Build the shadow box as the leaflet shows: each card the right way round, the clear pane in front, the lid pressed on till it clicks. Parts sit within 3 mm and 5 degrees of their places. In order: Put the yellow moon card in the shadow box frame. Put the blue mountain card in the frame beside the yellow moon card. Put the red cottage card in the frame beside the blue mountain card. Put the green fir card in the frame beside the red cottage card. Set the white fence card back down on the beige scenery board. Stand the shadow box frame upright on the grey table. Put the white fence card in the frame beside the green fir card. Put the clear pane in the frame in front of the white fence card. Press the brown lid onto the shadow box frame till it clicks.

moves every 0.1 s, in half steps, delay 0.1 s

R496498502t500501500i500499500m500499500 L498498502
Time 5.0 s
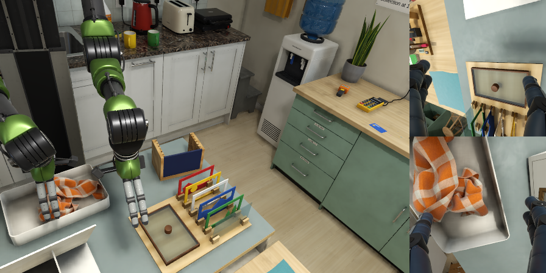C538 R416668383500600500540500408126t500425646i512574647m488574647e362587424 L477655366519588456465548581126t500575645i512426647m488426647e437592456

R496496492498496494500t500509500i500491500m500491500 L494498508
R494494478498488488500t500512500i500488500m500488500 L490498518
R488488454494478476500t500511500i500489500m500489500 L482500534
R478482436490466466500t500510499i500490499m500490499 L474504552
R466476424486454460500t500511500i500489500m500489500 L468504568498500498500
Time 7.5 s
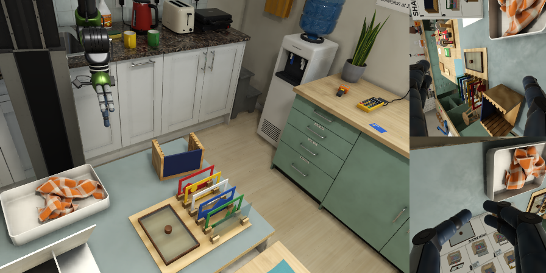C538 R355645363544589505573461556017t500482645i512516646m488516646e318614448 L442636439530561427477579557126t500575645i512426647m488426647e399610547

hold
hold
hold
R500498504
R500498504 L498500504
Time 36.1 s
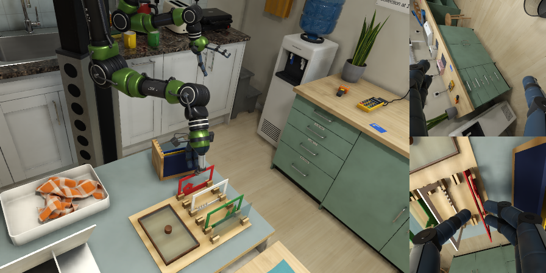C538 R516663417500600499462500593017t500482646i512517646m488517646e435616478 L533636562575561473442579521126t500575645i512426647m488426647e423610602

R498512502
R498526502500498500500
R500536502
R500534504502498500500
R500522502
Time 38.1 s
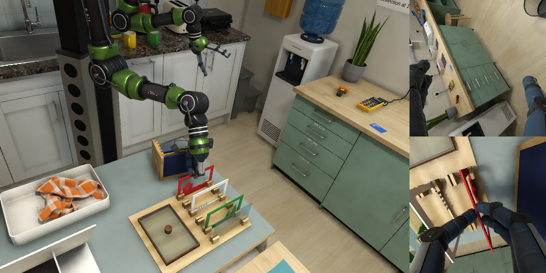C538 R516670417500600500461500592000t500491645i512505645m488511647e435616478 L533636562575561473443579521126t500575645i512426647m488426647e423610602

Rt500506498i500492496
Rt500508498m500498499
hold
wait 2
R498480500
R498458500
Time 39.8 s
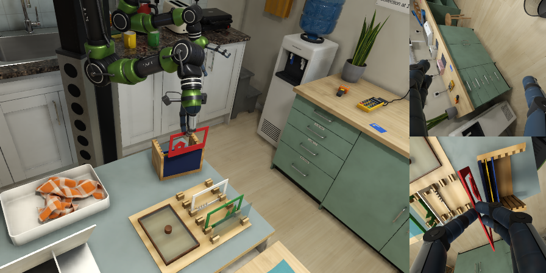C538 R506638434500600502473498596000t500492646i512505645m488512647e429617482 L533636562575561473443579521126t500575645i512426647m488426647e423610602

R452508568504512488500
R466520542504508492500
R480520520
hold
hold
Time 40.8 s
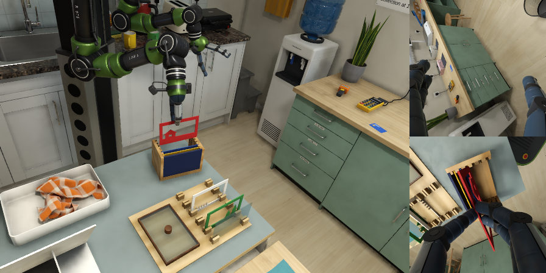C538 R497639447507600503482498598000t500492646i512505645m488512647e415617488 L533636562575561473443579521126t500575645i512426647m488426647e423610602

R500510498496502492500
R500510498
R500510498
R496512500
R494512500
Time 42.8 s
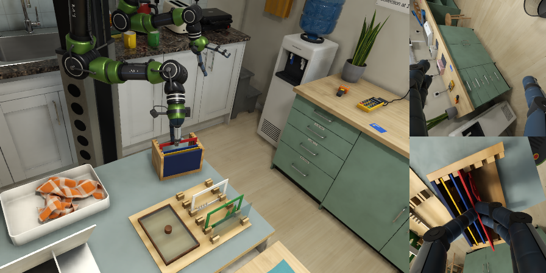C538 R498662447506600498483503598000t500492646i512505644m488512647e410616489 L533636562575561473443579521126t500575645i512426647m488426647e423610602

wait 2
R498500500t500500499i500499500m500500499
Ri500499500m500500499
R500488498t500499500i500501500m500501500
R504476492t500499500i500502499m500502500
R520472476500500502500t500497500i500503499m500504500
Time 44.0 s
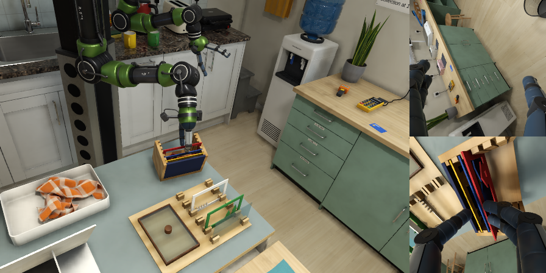C538 R507658438505600498482503598018t500483646i512516646m488521647e422617486 L533636563575561473443579521126t500575645i512426647m488426647e423610602

R572480390502486508500i500499501m500499499
R566482390506480512500i500496500m500497499
R564492388506480510500m500495500
R566502388502482506500m500495500
R562514386500486502500i500499500
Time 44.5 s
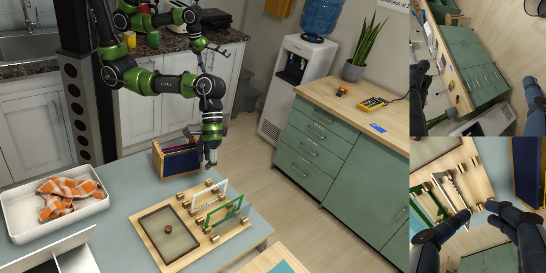C538 R525655413497600501470498595020t500481645i512518647m488520646e445613473 L533636562575561473443579521126t500575645i512426647m488426647e423610602

R556520388498488498500
R546528394498490496500
R536532404498492494500
R526536430
R516534456498496496500
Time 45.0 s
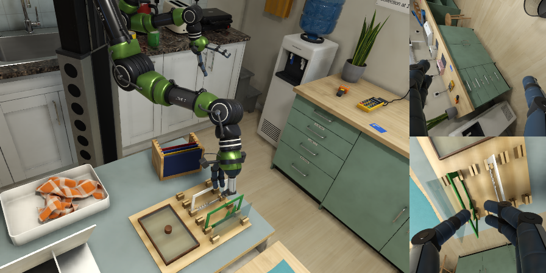C538 R536659393497600501463498593018t500481645i512517647m488517646e460605459 L534636562575561473442579521126t500575645i512426647m488426647e423610602

R508524480498498496500
R502512494
hold
hold
hold
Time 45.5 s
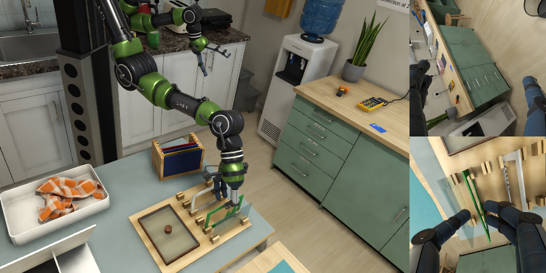C538 R538664387499600500461499592018t500481645i512517647m488517646e463602455 L533636562575561473443579521126t500575645i512426647m488426647e423610602

hold
R500510500
R500520500
R500528500
R500528500
R500520502
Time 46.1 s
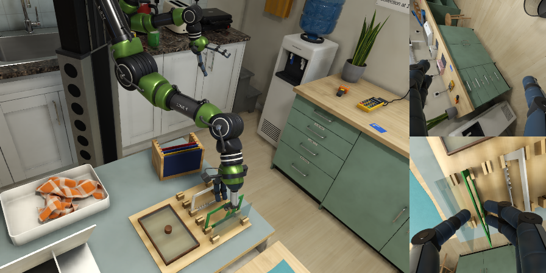C538 R538666387499600500461500592018t500481645i512517647m488517646e463602455 L533636562575561473443579521126t500575645i512426647m488426647e423610602

hold
hold
hold
Rt500509500i500491500m500494500
Rt500511500i500487498
hold
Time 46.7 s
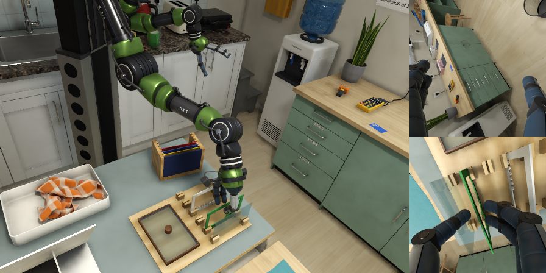C538 R539670387499600500461500592018t500481645i512517647m488517646e464602454 L533636562575561473443579521126t500575645i512426647m488426647e423610602

hold
hold
Rt500503499i500497498
Rt500504498i500495497m500499501
Rt500505497i500494496m500498501
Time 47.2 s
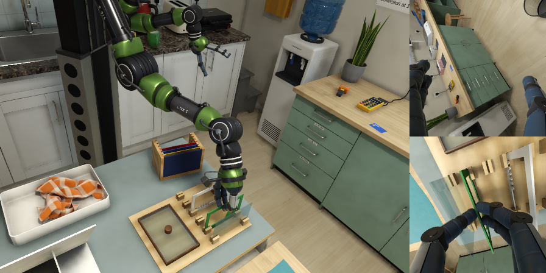C538 R539670387499600500461500592001t500491646i512506645m488512646e464602454 L533636562575561473443579521126t500575645i512426647m488426647e423610602

Rt500506497i500493496m500497501
Ri500492496m500496500
Rm500496498
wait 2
R500476500
R500452498
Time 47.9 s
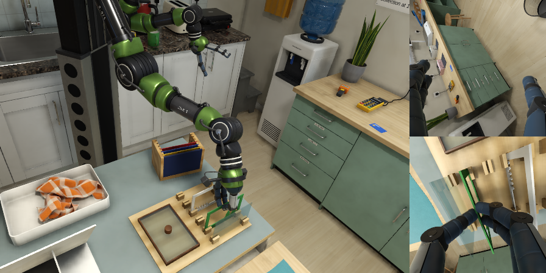C538 R539670387499600500461500592000t500492645i512505644m488511647e464602454 L533636562575561473443579521126t500575645i512426647m488426647e423610602

R498430504500502498500
R492422514
R484416534500504498500
R476408552500506500500
R464406570500508500500
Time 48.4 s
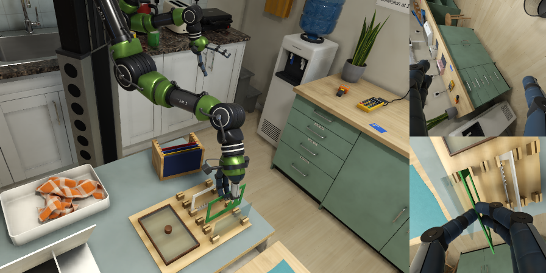C538 R538657388500600500463500593000t500492645i512505644m488511647e462604456 L533636562575561473443579521126t500575645i512426647m488426647e423610602

R454408582500510500500
R444418596502510500500
R438428608502510500500
R434442616502512500500
R430452620502512500500
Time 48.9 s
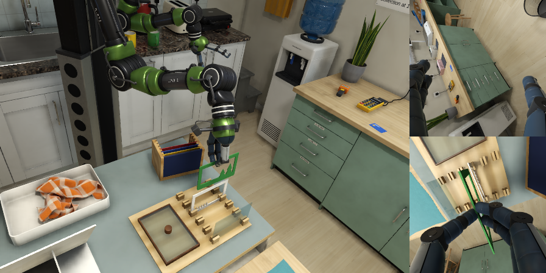C538 R529639405502600500469501595000t500492645i512505644m488511647e453610466 L533636562575561473443579521126t500575645i512426647m488426647e423610602

R426462620500514500500
R420470618500514498500
R416486618500514496500
R412500616500512494500
R410518614502510492500
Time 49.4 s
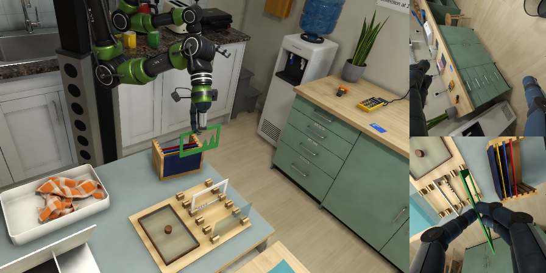C538 R513632429503600499478502597000t500492645i512505644m488511647e437616479 L533636562575561473442579521126t500575645i512426647m488426647e423610602

R412532606504508492500
R430540584504504492500
R450540556
R472528530
R488516512
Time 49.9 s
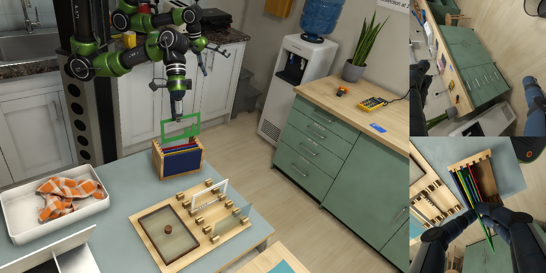C538 R497637449509600500483502598000t500492645i512505644m488511647e413616488 L533636563575561473443579521126t500575645i512426647m488426647e424610602

R498506502502500500500
R500502500
hold
hold
R498502500502500504500
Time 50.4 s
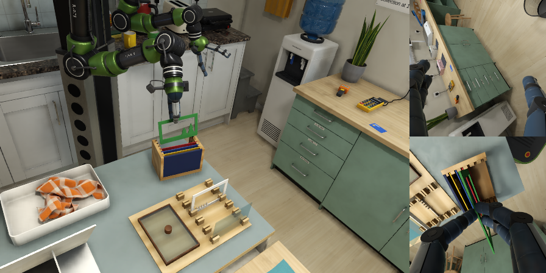C538 R496639450509600501482501598000t500492645i512505644m488511647e410616489 L533636562575561473442579521126t500575645i512426647m488426647e423610602

R498504500504498508500
R500508498506498508500
R500510498
R498512500
R496512502
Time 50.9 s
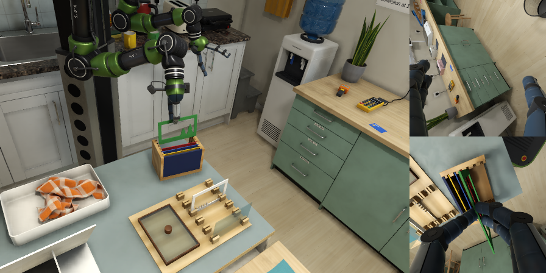C538 R496641450506600503482498598000t500492645i512505644m488511647e413616488 L533636562575561473443579521126t500575645i512426647m488426647e423610602

R494512500
R492510500
R494508498
R496508500498500502500
R500512500
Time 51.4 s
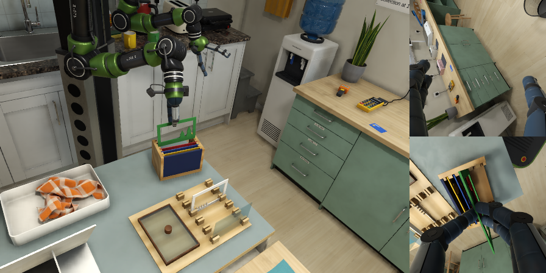C538 R495643450505600503482498598000t500492645i512505644m488511647e411616489 L533636562575561473443579521126t500575645i512426647m488426647e423610602

R502518502498500504500
R504528502498500506500
R506536504496500506500
R506548502496500506500
R506558502
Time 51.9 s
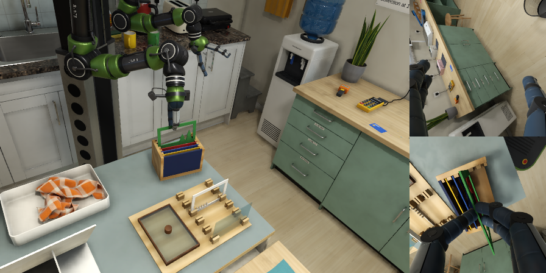C538 R496647450502600502482499598000t500492645i512505644m488511647e412616488 L533636562575561473443579521126t500575645i512426647m488426647e423610602

R502564500
R500564500
R498552500
R498536500500500500500
R498520500
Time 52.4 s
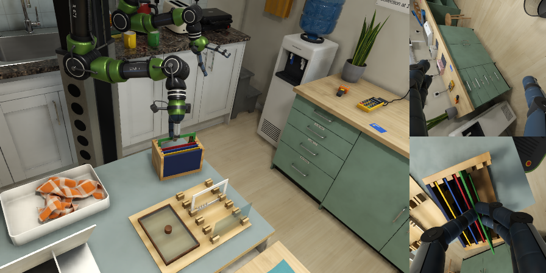C538 R497660450500600501482499598000t500492645i512505644m488511647e410616488 L533636562575561473443579521126t500575645i512426647m488426647e423610602

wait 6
R498500500
hold
hold
Rt500500501i500499500m500500499
Rt500499500i500499500m500499500
